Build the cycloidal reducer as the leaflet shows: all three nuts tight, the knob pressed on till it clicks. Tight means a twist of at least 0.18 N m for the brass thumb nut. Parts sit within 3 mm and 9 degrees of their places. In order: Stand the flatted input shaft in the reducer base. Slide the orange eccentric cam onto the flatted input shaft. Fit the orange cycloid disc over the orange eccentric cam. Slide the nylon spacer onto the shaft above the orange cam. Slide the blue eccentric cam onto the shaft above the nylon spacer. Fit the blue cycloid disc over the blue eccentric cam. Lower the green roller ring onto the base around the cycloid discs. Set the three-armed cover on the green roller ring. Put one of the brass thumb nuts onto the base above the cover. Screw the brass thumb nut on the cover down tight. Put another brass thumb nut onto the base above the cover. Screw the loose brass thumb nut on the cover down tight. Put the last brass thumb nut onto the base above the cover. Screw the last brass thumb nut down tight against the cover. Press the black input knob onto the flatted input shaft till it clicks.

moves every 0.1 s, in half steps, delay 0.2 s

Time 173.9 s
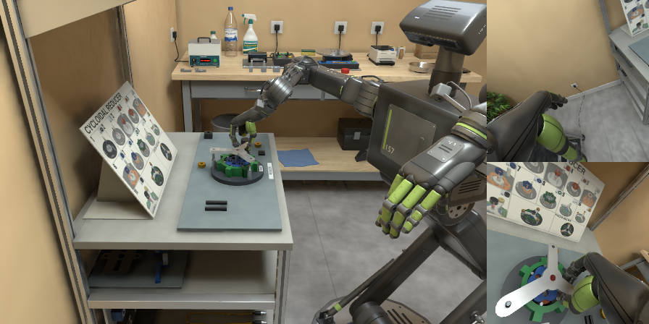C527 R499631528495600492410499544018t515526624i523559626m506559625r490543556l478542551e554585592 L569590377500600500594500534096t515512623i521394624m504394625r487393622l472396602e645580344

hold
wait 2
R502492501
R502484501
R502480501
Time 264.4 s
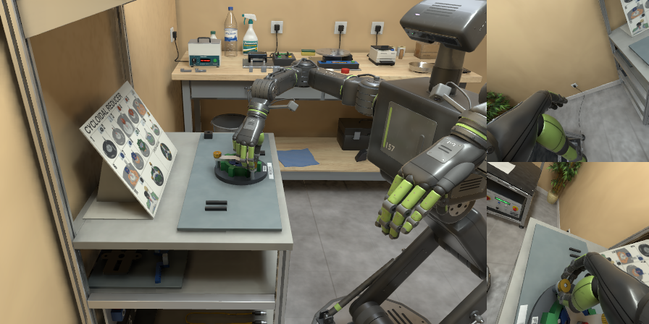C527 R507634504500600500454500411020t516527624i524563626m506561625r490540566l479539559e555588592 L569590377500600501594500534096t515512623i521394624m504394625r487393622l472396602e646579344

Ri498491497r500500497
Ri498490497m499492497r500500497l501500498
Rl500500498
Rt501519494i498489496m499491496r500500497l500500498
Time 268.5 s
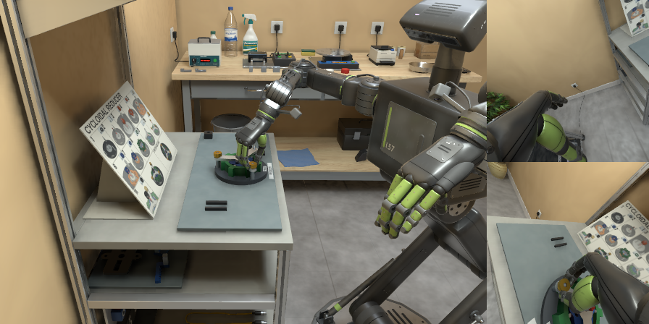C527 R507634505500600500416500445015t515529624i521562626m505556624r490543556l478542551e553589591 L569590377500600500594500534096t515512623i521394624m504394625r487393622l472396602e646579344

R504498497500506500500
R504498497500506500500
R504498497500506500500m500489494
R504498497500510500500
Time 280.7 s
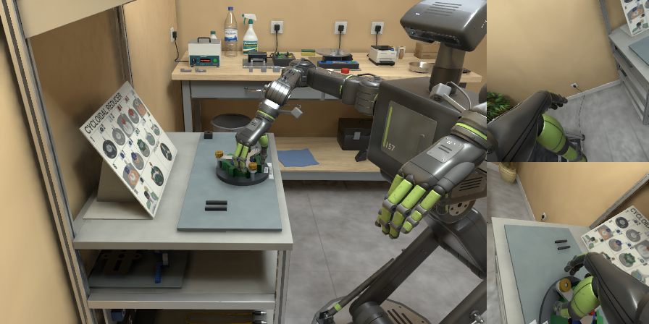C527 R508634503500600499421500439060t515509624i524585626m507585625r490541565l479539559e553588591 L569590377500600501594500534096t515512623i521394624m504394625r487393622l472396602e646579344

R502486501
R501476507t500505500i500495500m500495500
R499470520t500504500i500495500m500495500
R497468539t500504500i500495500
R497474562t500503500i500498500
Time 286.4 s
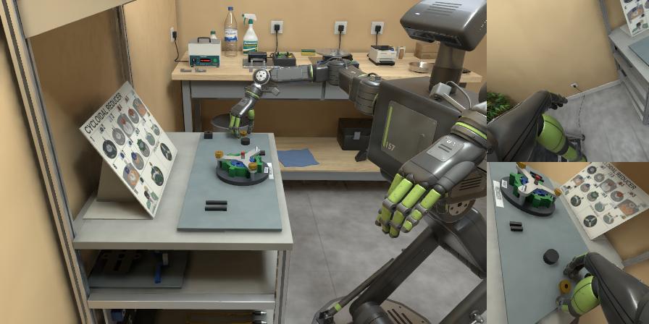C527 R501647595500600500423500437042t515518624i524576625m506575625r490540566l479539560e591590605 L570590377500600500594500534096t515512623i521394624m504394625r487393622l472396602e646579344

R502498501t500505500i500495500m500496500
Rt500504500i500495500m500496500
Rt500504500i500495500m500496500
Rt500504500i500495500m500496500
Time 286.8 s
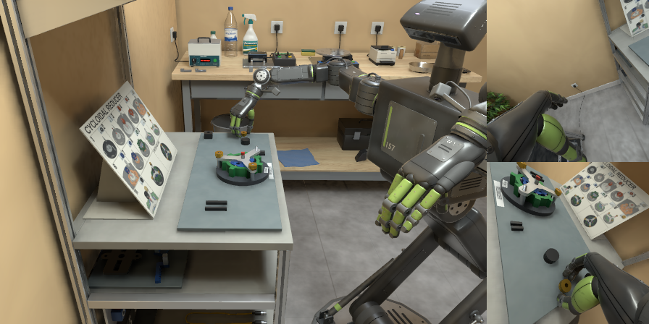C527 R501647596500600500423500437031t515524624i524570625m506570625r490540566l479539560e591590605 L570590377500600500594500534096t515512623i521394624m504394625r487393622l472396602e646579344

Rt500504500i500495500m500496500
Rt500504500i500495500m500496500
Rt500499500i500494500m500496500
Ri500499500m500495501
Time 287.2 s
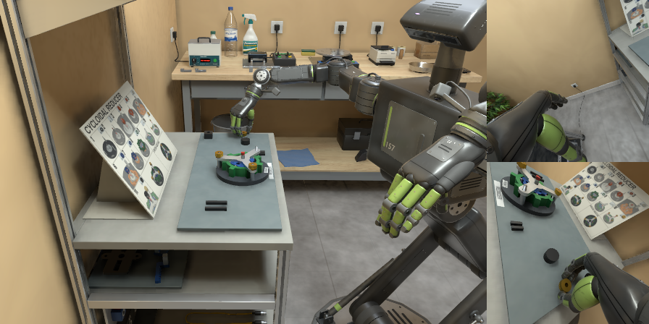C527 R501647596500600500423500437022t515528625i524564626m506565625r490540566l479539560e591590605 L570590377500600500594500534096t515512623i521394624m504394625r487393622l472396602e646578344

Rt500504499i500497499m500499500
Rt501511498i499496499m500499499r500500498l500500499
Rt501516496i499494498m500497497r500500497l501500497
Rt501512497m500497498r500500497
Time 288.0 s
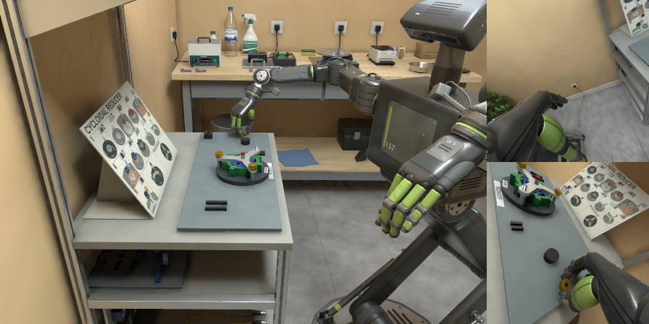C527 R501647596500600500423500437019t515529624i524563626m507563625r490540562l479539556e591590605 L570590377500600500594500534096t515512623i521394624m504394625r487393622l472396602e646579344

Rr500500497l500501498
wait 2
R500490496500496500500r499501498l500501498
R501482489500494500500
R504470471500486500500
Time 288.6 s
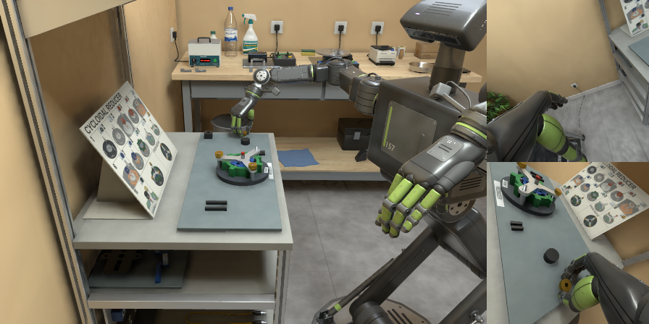C527 R501647596500600500423500436019t515529624i524563626m507563625r491540558l479540553e591590605 L570590377500600500594500534096t515512623i521394624m504394625r487393622l472396602e646579344

R510462451500474500500r500502499l500501499
R513458428500460500500
R515460411498450499500
R518464401498444499500t501511497r500501500
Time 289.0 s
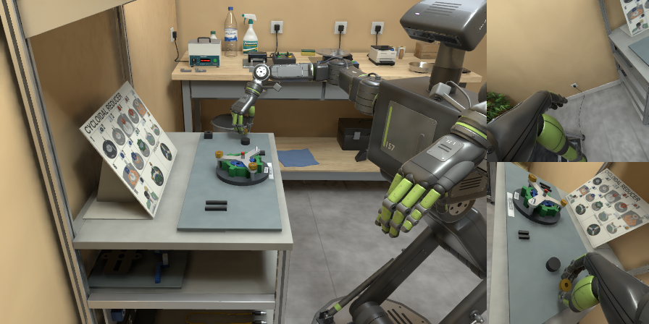C527 R503641588500600500434500425019t515529624i524563626m507563625r490542556l478541551e590590605 L570590377500600500594500534096t515512623i521394624m504394625r487393622l472396602e646578344

R518468397498442499500t501512497i499493498m499495499
R519470395500442500500t501514496i499492498m499495498
R519472395500440500500m500494498
R519474395499442497500
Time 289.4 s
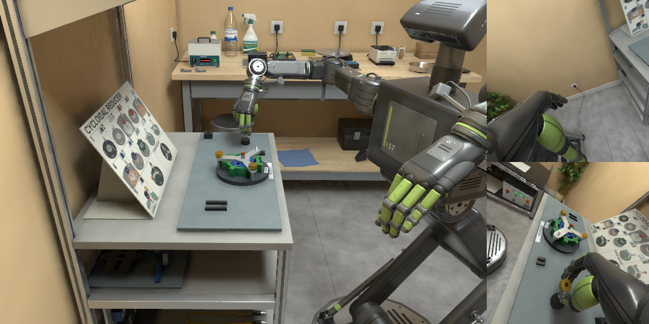C527 R506633566499600500471500404019t515529624i524563626m506563625r490543556l478542551e582589603 L570590377500600500594500534096t515512623i521394624m504394625r487393622l472396602e646578344

R519474399499444497500i498492497
R515482415498452499500t501512497i498493498m500496498
R512492434498462499500t501509498i498494498
R509500457500476500500t501510497
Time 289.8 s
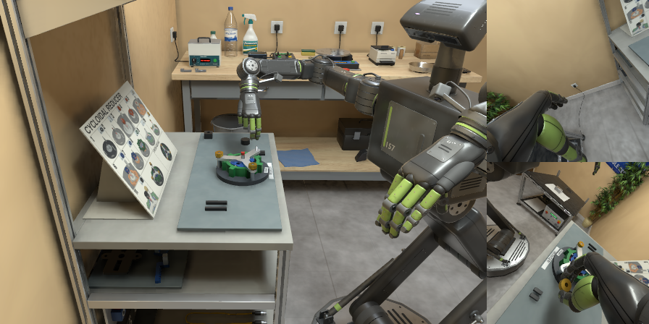C527 R511628544500600500515500401018t515529624i524562626m507563625r490543556l478542551e568588599 L569590377500600500594500534096t515512623i521394624m504394625r487393622l472396602e646578344

R505502478500488500500
R502502492t501511497i499493498
hold
hold
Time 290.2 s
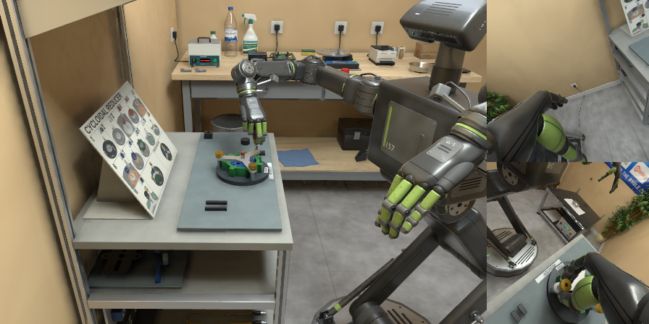C527 R512628535500600501530501405019t516529624i524563626m506563624r490543556l478542551e563587597 L569590377500600500594500534096t515512623i521394624m504394625r487393622l472396602e646578344

hold
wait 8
R500500500
R498504499
R499506497
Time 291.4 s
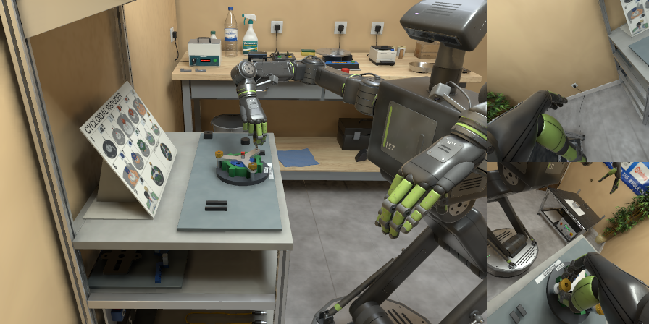C527 R512628536500600500530500405019t516529624i524562626m506563624r490543556l478542551e563587597 L569590377500600500594500534096t515512623i521394624m504394625r487393622l472396602e646579344

R499506497
R500506500499498502500
R500508500
R502510501
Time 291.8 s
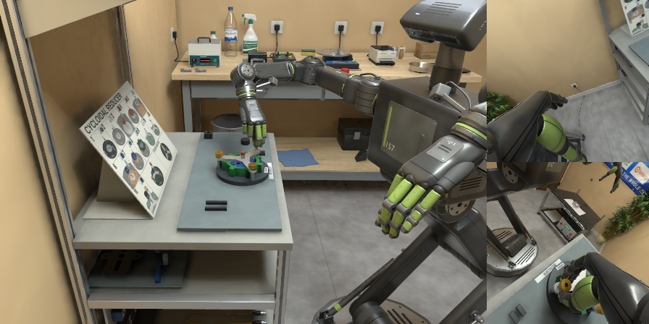C527 R511630535499600500530500405019t516529624i524562626m506563624r490543556l478542551e563588597 L569590377500600500594500534096t515512623i521394624m504394625r487393622l472396602e646579344

R500498500
Rt501513497i499493498
hold
hold
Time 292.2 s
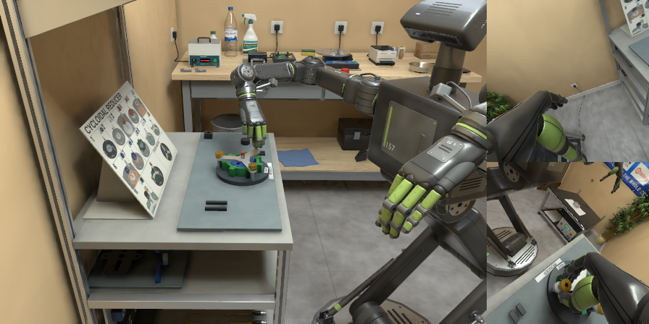C527 R511630535499600500531500405019t515529624i524562626m506563624r490543556l478542551e563588597 L570590377500600501594500534096t515512623i521394624m504394625r487393622l472396602e646579344

R503498499
hold
hold
hold
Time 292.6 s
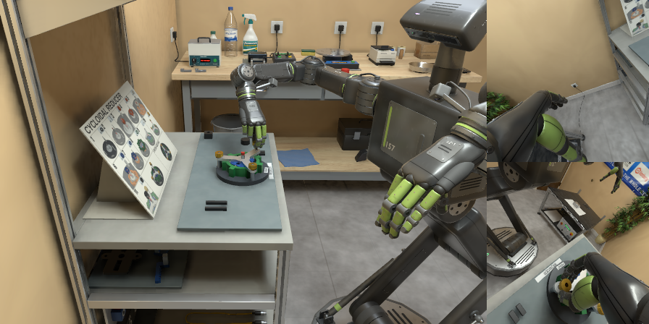C527 R511630535499600500531500405018t515529624i524562626m506563624r490543556l478542551e563588597 L569590377500600500594500534096t515512623i521394624m504394625r487393622l472396602e646579344

R500500500
hold
R501500498
hold
R503498499
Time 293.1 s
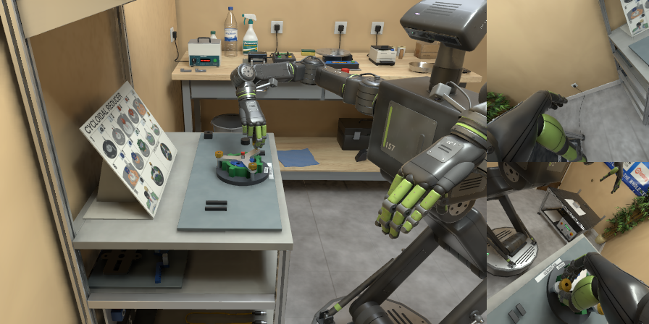C527 R511630535499600500531500405018t515529624i524562626m506563624r490543556l478542551e563588597 L570590377500600501594500534096t515512623i521394624m504394625r487393622l472396602e646578344

hold
R502500501
hold
R501498503
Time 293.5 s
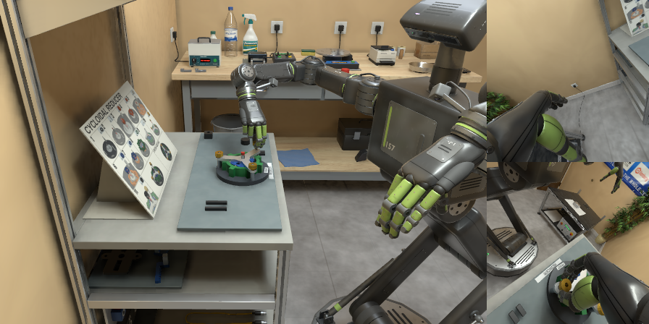C527 R512630535499600500531500405018t515529624i524562626m506563624r490543556l478542551e563588597 L569590377500600500594500534096t515512623i521394624m504394625r487393622l472396602e646579344

R499500502
R497500501
R498498499
R499498497
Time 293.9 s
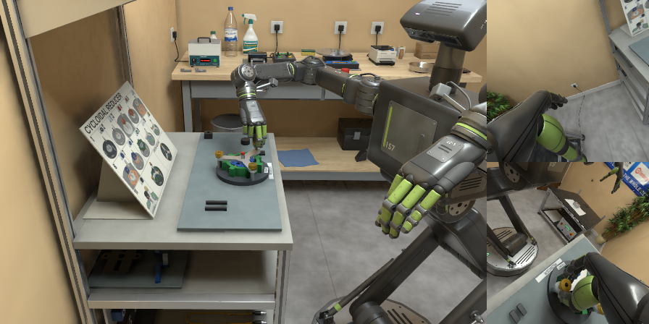C527 R511631536499600500531500405018t515529624i524562626m507563624r490543556l478542551e563588597 L569590377500600500594500534096t515512623i521394624m504394625r487393622l472396602e646579344

hold
R500500496t501514496i498492497m499495498
R502500496
hold
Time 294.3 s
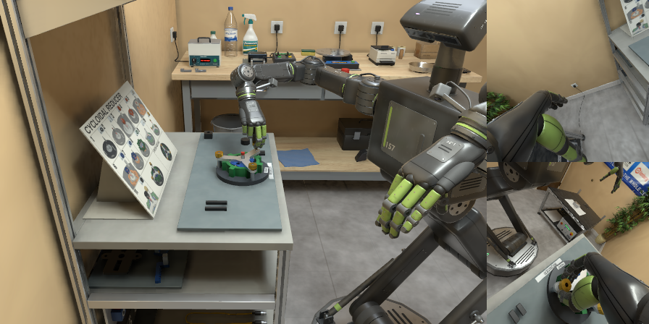C527 R511630535499600500531500405018t515529624i524562626m506563625r490543556l478542551e563588597 L570590377500600500594500534096t515512623i521394624m504394625r487393622l472396602e646578344

R503498499
hold
R502500501
R500500500
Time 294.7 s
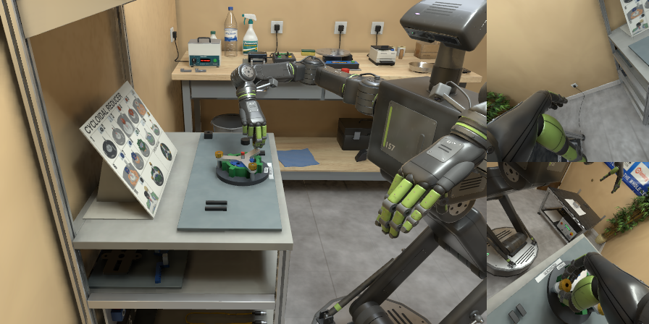C527 R512630535499600500531500405018t515529624i523562625m506563624r490543556l478542551e563588597 L569590377500600500594500534096t515512623i521394624m504394625r487393622l472396602e646579344

hold
R498498499
hold
hold
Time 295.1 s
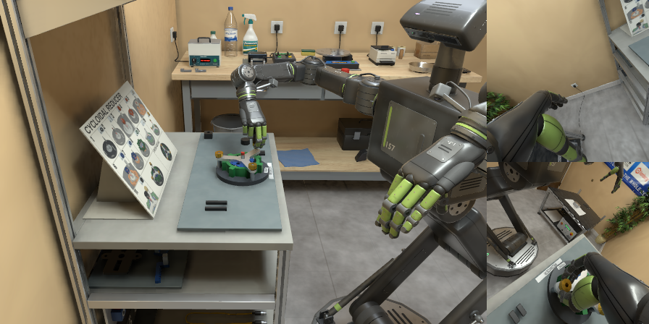C527 R512631535499600500531500405018t515529624i523563625m506563624r490543556l478542551e563588597 L569590377500600500594500534096t515512623i521394624m504394625r487393622l472396602e646579344

hold
R500500500
R500504500
R500506500
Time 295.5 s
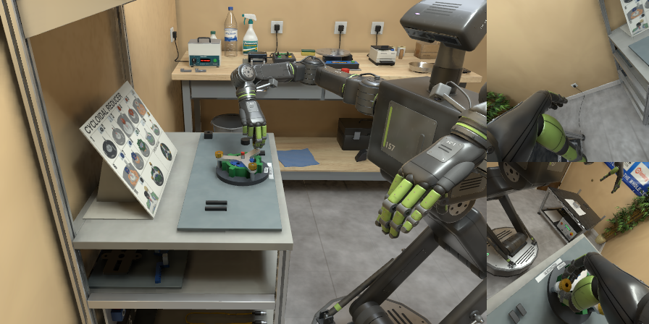C527 R511631535499600500531500405018t515529624i523563625m506563624r490543556l478542551e563588597 L570590377500600500594500534096t515512623i521394624m504394625r487393622l472396602e646578344

R501508498
R501508498
R500508500
hold
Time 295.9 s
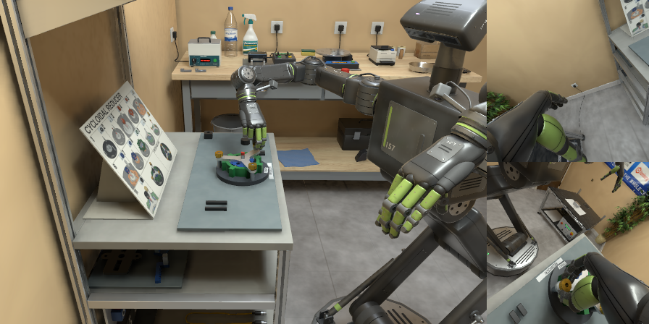C527 R512633535499600500531500405018t516529624i523563625m506563624r490543556l478542551e563588597 L570590377500600500594500534096t515512623i521394624m504394625r487393622l472396602e646579344

hold
R500498500t499514496m501496499
hold
hold
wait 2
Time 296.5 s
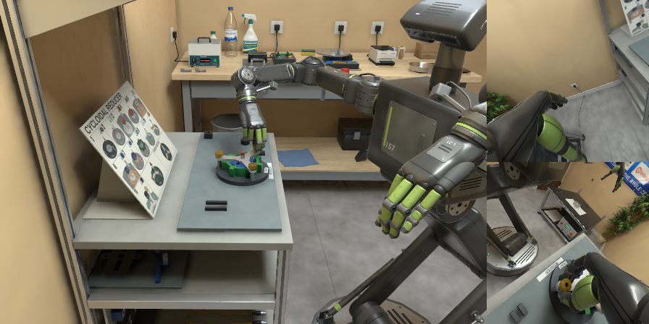C527 R512633536499600500531500405018t515530624i523563625m507563625r490543556l478542551e563588597 L570590377500600500594500534096t515512623i521394624m504394625r487393622l472396602e646579344

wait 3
Rt500512497i499493498
Rt500505499i500497500m500498500
Rt500499500i500501500m500501500
Rt500497500i500503500m500503500
Rt500496500i499504500m500505500
Rt500486500i500515500m500514500r500499502l500499503
Rt500483500i500519500m500518500r500498506
Ri500514500r500500505l501498506
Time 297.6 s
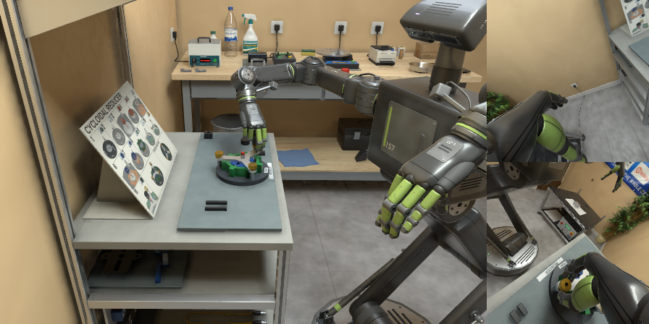C527 R511633536499600500531500405027t515525624i523567626m507568625r490543556l478542551e563588597 L569590377500600500594500534096t515512623i521394624m504394625r487393622l472396602e646579344

Rr500499503l500499503
Rr500500502l500500503
Rr500500502l500500502
Rr500500502
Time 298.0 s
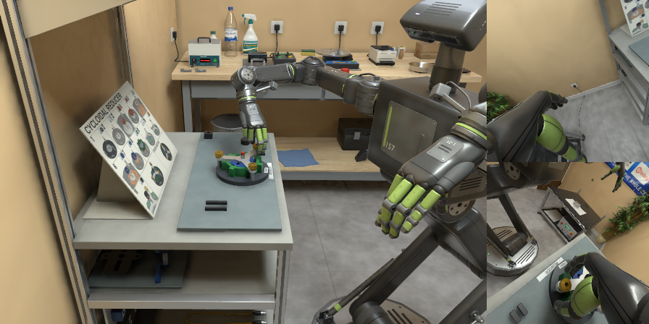C527 R512633536499600500531500405059t515510624i523584626m507584625r490541562l478540556e563588597 L569590377500600500594500534096t515512623i521394624m504394625r487393622l472396602e646579344

Rr500500502l501500502
hold
Rr500499502l500500501
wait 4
R502498501
hold
hold
R521496477499500497500
R538496457
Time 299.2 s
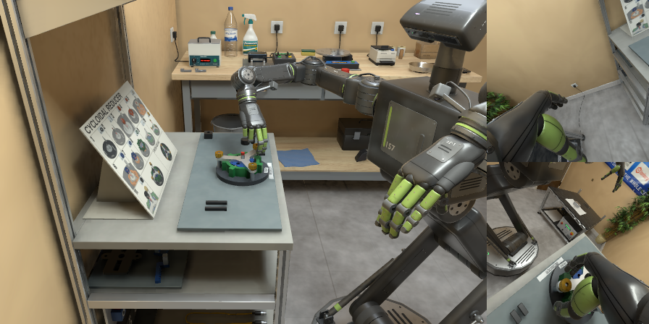C527 R512633536499600500531500405060t515509624i523584626m507584625r490540566l478540559e563588597 L569590377500600500594500534096t515512623i521394624m504394625r487393622l472396602e646579344

R533496459
R517498468
R504498471500500500500
R494498472t497507500
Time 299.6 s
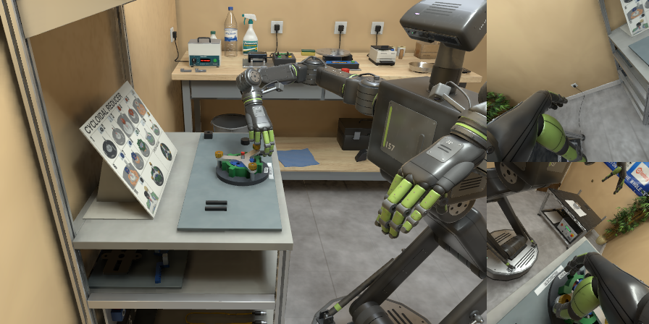C527 R518633529500600500531500405065t516504624i523584626m507584625r490540566l478540559e563588597 L569590377500600500594500534096t515512623i521394624m504394625r487393622l472396602e646578344

R483498477t495508500
R474498484t492507500
R471498494t489507500
R469498504t487505500
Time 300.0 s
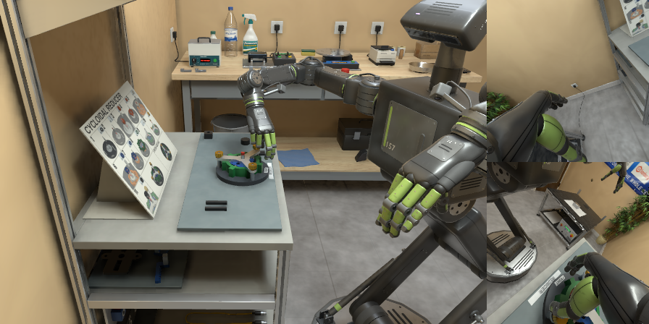C527 R517633524501600500530500405062t526507624i523584626m507584625r490540566l478540559e560588595 L570590377500600500594500534096t515512623i521394624m504394625r487393622l472396602e646578344

R473500517t485497500
R484502526t485491499
R499504529t489486500
R510502528t495484500
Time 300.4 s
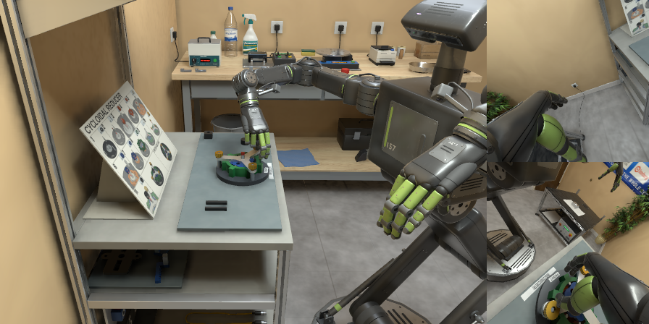C527 R512632525500600500530500405046t514523623i523584626m507584625r490540566l478540559e558588594 L570590376500600501594500534096t515512623i521394624m504394625r487393622l472396602e646578344

R521500520t501486500
R525500509t505489500
R525500495t509495501
R522498484t512500502
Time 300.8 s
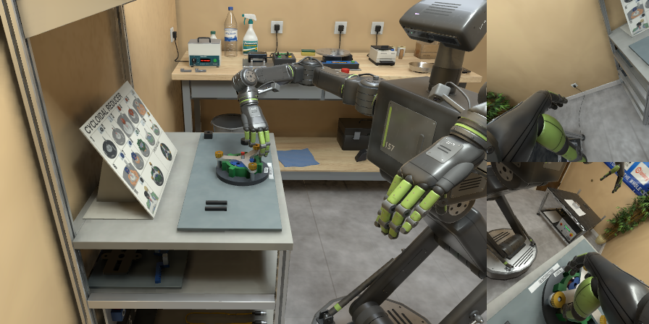C527 R514632529500600500531500405064t501505622i523584626m507584625r490540566l478540559e562588596 L569590377500600501594500534096t515512623i521394624m504394625r487393622l472396602e646579344

R515498476t515505502
R506498471t514510501
R494498472t508515501
R483498477t500515500
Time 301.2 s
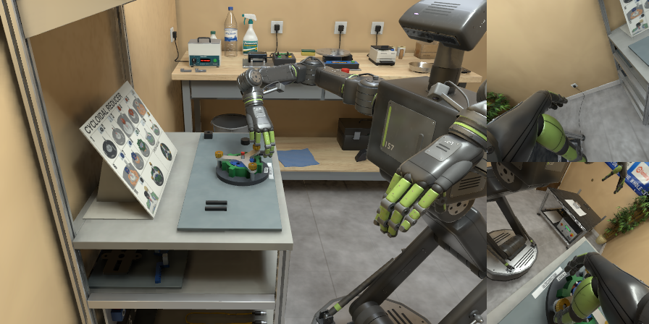C527 R517633527500600500530500405073t517496624i523584626m507584625r490540566l478540559e562588596 L569590378500600500594500534096t515512623i521394624m504394625r487393622l472396602e646579344

R473498491t496511500
R472498501t491511500
R474500511t486507500
R478500520t483500501
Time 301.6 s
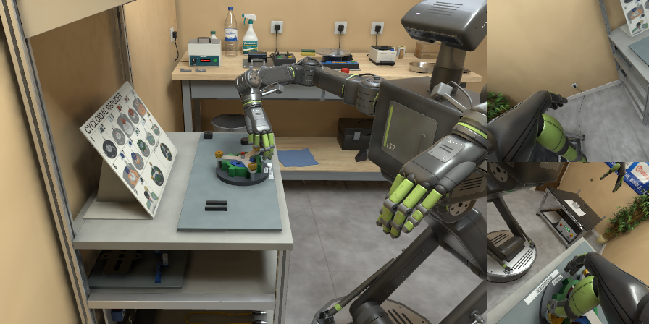C527 R515632524501600500530500405057t532512623i523584626m507584625r490540566l478540559e559588594 L570590377500600500594500534096t515512623i521394624m504394625r487393622l472396602e646579344

R489500526t483491501
R501502528t484484501
R509504525t487477501
R515504519t490471502
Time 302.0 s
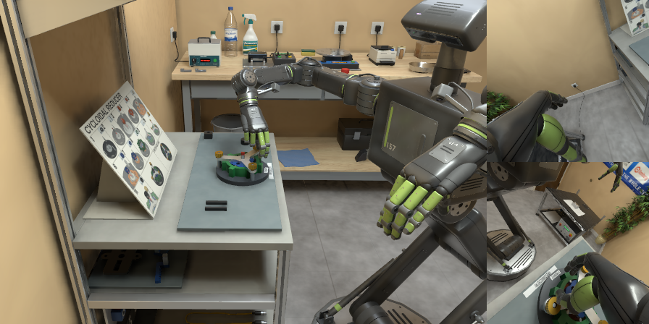C527 R513632526501600500530499405039t518530622i523584626m507584625r490540566l478540559e560588595 L570590376500600501594500534096t515512623i521394624m504394625r487393622l472396602e646579344

R517502511t494466502
R514502503t498463501
R506504497t501462499
R499504493t505462498
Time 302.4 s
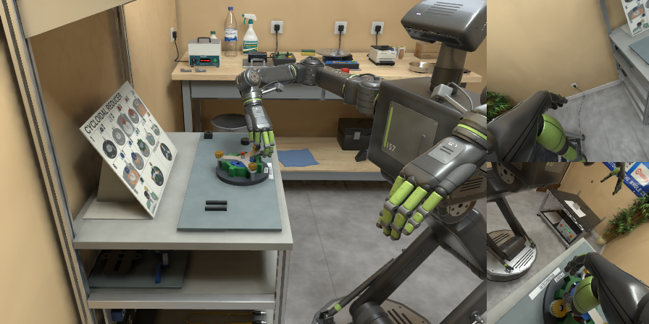C527 R517632526500600499531499405043t505526622i523584626m507584625r490540566l478540559e563588596 L570590376500600501594500534096t515512623i521394624m504394625r487393622l472396602e646578344

R488506493t508464497
R479506498t509467496
R472506506t507472495
R469506515t504477495
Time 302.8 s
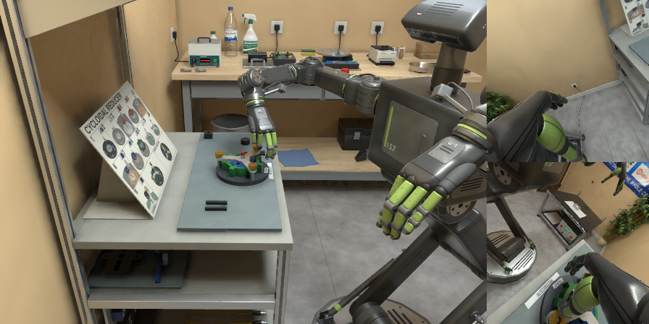C527 R517632522500600500531500405058t513511625i523584626m507584625r490540566l478540559e559588595 L570590376500600501594500534096t515512623i521394624m504394625r487393622l472396602e646578344

R472506528t500480496
R479506536t498481497
R487506538t493482498
R496506538t492478498
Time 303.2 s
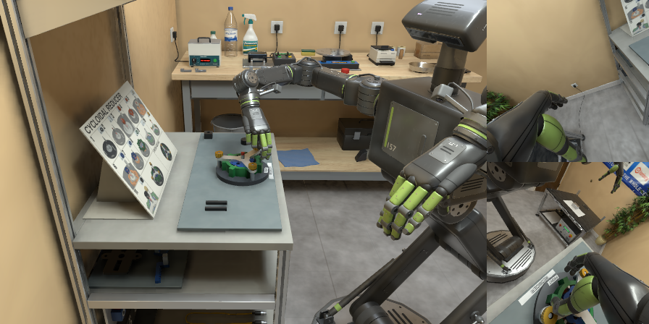C527 R514632523501600499531499405052t525517623i523584626m507584625r490540566l478540559e558589594 L570590376500600501594500534096t515512623i521394624m504394625r487393622l472396602e646578344

R505506534t492475499
R512506529t492473500
R516506517t494472501
R515508506t495473501
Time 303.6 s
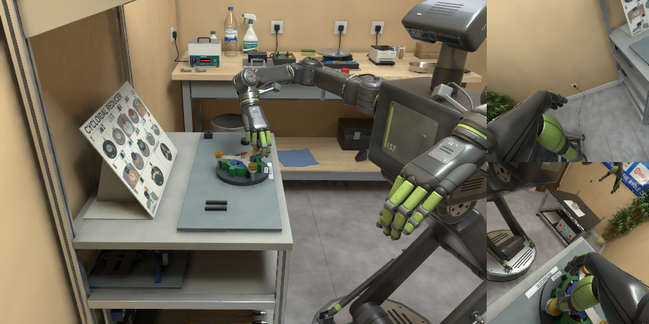C527 R515632527500600499531499405043t518526620i523584626m507584625r490540566l478540559e562588596 L570590376500600501594500534096t515512623i521394624m504394625r487393622l472396602e646578344

R507508495t498476501
R501510489t500479501
R497510494
Rt500486500
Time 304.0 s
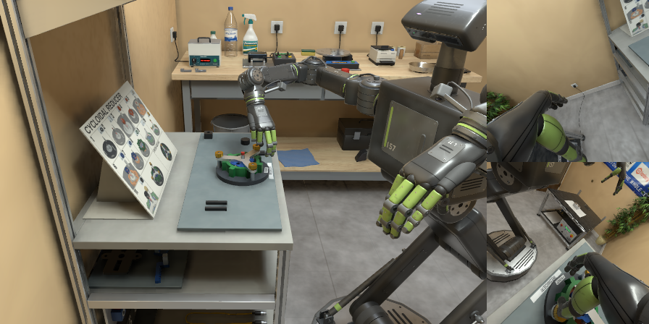C527 R518631526500600500531500405055t514514621i523584626m507584625r490540566l478540559e562588596 L570590377500600501594500534096t515512623i521394624m504394625r487393622l472396602e646578344

Rt500488500
hold
R495510506
R488510501
R480510494
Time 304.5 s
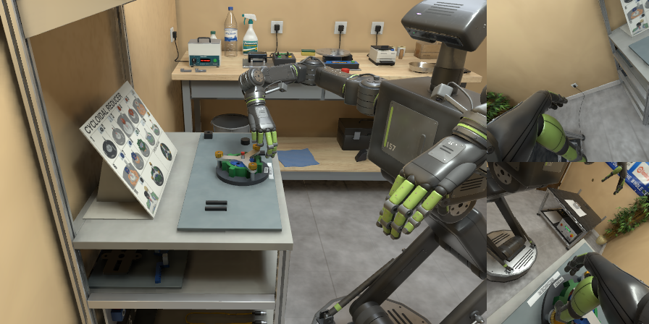C527 R518631525500600501531501405060t515510621i523584626m507584625r490540566l478540559e562588596 L570590376500600501594500534096t515512623i521394624m504394625r487393622l472396602e646578344

R474510498
R470510505t494491500
R470512514t491491500
R476512524t491489499
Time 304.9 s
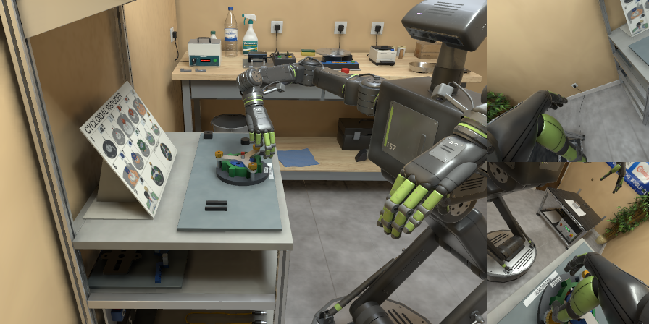C527 R516631523500600501530501405060t522509621i523584626m507584625r490540566l478540559e558589594 L570590377500600501594500534096t515512623i521394624m504394625r487393622l472396602e646579344

R486512531t489487499
R495510536
R506510532t495482501
R518508521t503488500
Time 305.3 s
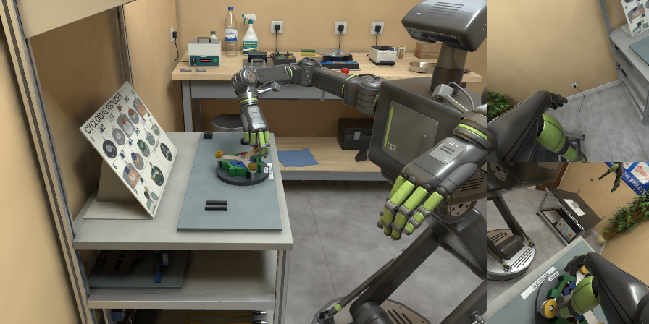C527 R513631525500600500531500405052t511517620i523584626m507584625r490540566l478540559e559589595 L570590376500600501594500534096t515512623i521394624m504394625r487393622l472396602e646578344

R525500504t504496500
R524496492t505506503
R516498482t504509504
R508498477t503512503
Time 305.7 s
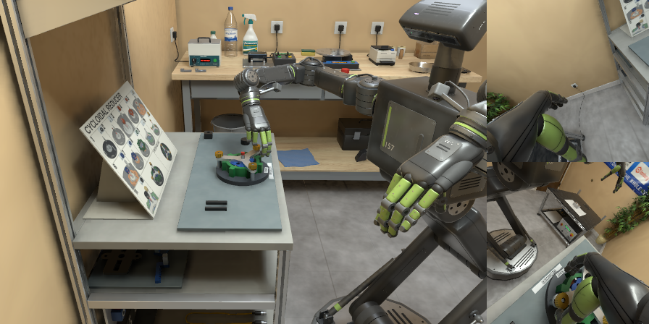C527 R516633529500600500531500405070t511499620i523584626m507584625r490540566l478540559e563588597 L569590377500600500594500534096t515512623i521394624m504394625r487393622l472396602e646578344

R497498476t501515501
R488500476t498516500
R479500480t494513500
R472498490t491510500
